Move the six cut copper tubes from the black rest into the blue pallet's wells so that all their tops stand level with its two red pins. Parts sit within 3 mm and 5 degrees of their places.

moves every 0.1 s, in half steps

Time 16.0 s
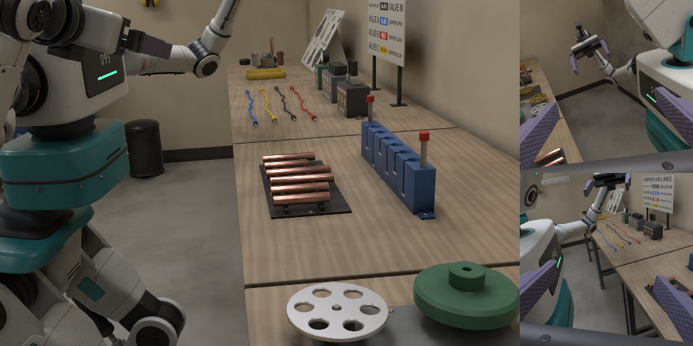C519 R445516461517522596593529477128e399568392 L467498556466521408406501535128e451545638

hold
R505506502
R514516508499498498496
R526532518498490488500
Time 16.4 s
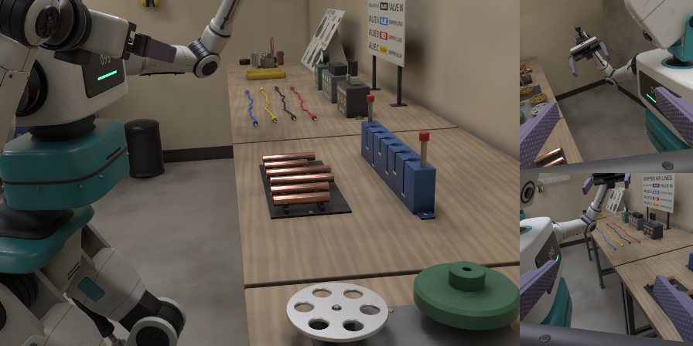C519 R447518462516522596593528478128e400569393 L467498556466521408406501535128e451545638

R540548528494480477481
R549558533483468461500
R550564537473458446485e584490520
R548564538466454438500
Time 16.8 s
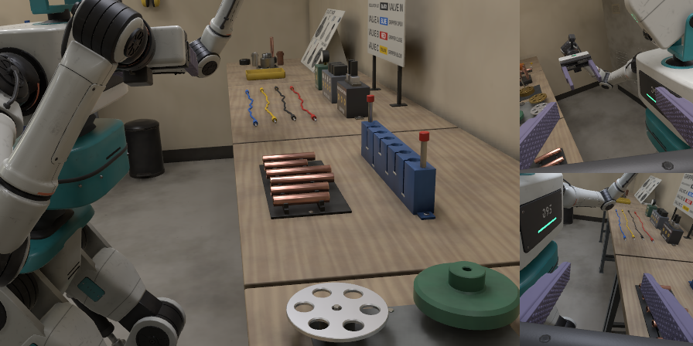C519 R456530469501531595600499499094e412570396 L467498556466521408406501535128e451545638

R550562537461452436485e590460518
R552562536457454437500e572434503
R554560536455458436485e557424498
R557558534453458436500e559432510
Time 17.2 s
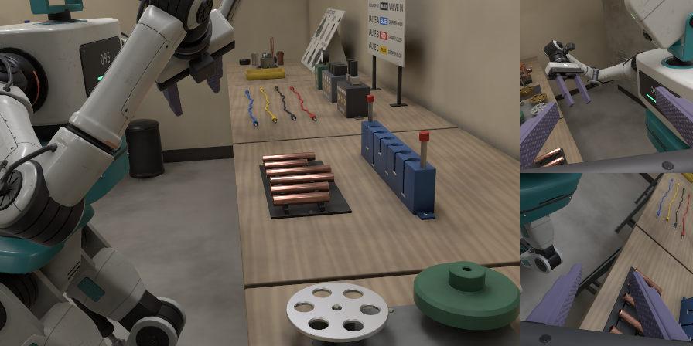C519 R469545478491564576579458545064e429558399 L467498556466521408406501535128e451545638

R559558532452458439484e558430517
R559556533448460440500e556430524
R561552533446460441489e554432531
R561550533445458444500e553434538
